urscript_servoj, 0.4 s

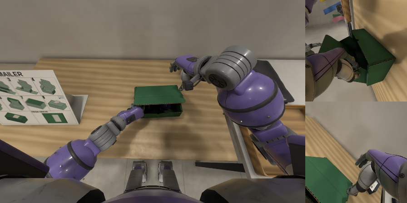R joints 34 35 -29 141 25 -91 34, 392 -98 1036, 14 8 -99, 94 31 16, 74, tips 15 3 124, 21 92 125, 4 91 125, -12 92 122. L joints -6 37 -34 125 -18 -19 -35, 353 84 893, 90 9 -43, -11 99 -4, 0, tips 16 -43 123, 23 -56 124, 6 -56 124, -10 -43 56. Torso joints 510. Base. Head 0 62. Camera 101 0 1386, 47 0 -88, 0 -100 0
servoj([0.5977, 0.6034, -0.5058, 2.4620, 0.4433, -1.5944, 0.5926]) # right
rq_move(59) # right
set_thumb([0.015, 0.003, 0.124]) # right
set_index([0.021, 0.092, 0.125]) # right
set_middle([0.004, 0.091, 0.125]) # right
set_ring([-0.012, 0.092, 0.122]) # right
servoj([-0.0973, 0.6474, -0.5847, 2.1761, -0.3200, -0.3241, -0.6153]) # left
rq_move(255) # left
set_thumb([0.016, -0.043, 0.123]) # left
set_index([0.023, -0.056, 0.124]) # left
set_middle([0.006, -0.056, 0.124]) # left
set_ring([-0.010, -0.043, 0.056]) # left
set_torso([0.510])
set_base([0.000, 0.000, 0.0000])
set_head([0.0005, 1.0816])

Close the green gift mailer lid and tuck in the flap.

servoj([0.5634, 0.3953, -0.6828, 2.4140, 0.2343, -1.6877, 0.7726]) # right
rq_move(78) # right
set_thumb([0.015, 0.006, 0.125]) # right
set_index([0.021, 0.088, 0.125]) # right
set_middle([0.004, 0.088, 0.125]) # right
set_ring([-0.012, 0.089, 0.122]) # right
servoj([-0.0948, 0.6463, -0.5870, 2.1750, -0.3198, -0.3256, -0.6162]) # left
set_thumb([0.018, -0.054, 0.118]) # left
set_index([0.022, -0.050, 0.122]) # left
set_middle([0.006, -0.052, 0.123]) # left
set_ring([-0.010, -0.042, 0.056]) # left
set_base([0.000, 0.000, -0.0001])
